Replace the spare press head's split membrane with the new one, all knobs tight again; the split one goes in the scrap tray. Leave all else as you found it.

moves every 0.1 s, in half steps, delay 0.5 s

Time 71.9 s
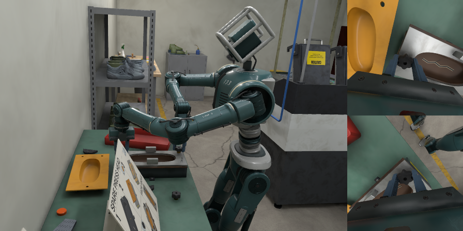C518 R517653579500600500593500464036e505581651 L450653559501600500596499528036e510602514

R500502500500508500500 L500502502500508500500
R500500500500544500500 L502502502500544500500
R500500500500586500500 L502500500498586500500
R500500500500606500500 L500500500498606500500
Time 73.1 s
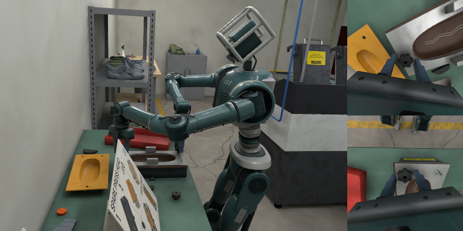C518 R517652579500600500518500402047e505584652 L449652559500600500574500433047e509598513

R500500500500610502500 L500500500500610500500
R502500500500610502500e502510500 L500500500500610502500
R502502500500612500500 L500502500498612500500
R500500500500610500500 L500500500498612500500
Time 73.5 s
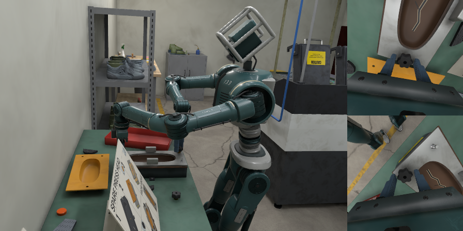C518 R517652579500600500450500413047e505586653 L450653559500600500514500401047e509596513

R500500500500610500500 L500500500500610500500
R500500500500610500500 L500500500500610500500
R500502500500612500500 L500500500500610500500
R500502500500612502500 L500500500500610500500
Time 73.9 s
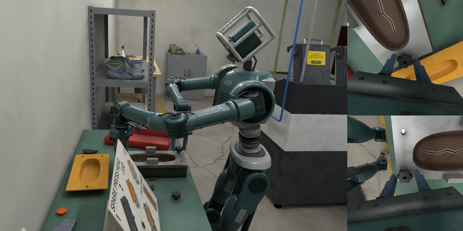C518 R517652579500600500403500476047e506590653 L449653559500600500438500422047e509595512

R500502500500610502500 L500502500498612500500
R500500500500610500500 L500502500498612500500
R500500500500610500500 L500500500500610500500
R500500500500612500500 L500500500500610500500
